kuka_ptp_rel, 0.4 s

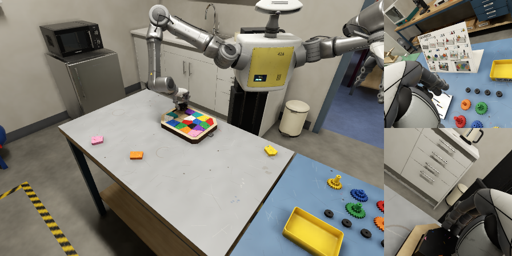R joints 53 129 -116 123 -58 70 21, 78 -475 910, -10 10 -99, -70 70 14, 50, tips 13 17 134, 26 83 135, 7 83 136, -11 47 60. L joints 103 61 -68 118 80 -89 80, 616 117 1239, 0 0 -100, -100 0 0, 104, tips 9 10 133, 25 -112 135, 7 -113 135, -11 -113 131. Torso joints 705. Base. Camera 1199 -510 1543, -81 7 -58, 9 100 0

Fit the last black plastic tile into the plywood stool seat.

R: PTP_REL {A1 -0.12, A2 -0.97, A3 -0.45, A4 -0.45, A5 0.12, A6 -0.80, A7 -0.06}
R: GRIP(35.0)
R: SET_thumb({thumb_x -1.1, thumb_y 0.2, thumb_z 0.2})
L: PTP_REL {A1 0.02, A2 -0.08, A3 -0.03, A4 -0.07, A5 -0.01, A6 -0.02, A7 -0.01}
